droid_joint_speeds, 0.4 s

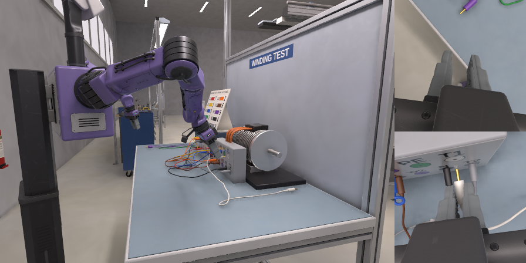R joints 125 60 35 122 -103 -69 113, 510 -309 118, 46 -20 -87, -39 -92 0, 11. L joints 169 46 -19 116 100 37 -151, 466 467 166, 33 10 -94, 30 -96 0, 22. Torso joints 768. Base. Camera -116 -993 351, 60 79 -14, 80 -61 -1

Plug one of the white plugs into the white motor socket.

[-0.04, -0.06, 0.02, -0.15, 0.04, 0.09, -0.11, 1.00, 0.00, 0.00, 0.00, 0.00, 0.00, 0.00, 0.00, 0.76, 0.000, 0.000, 0.000, 0.000]
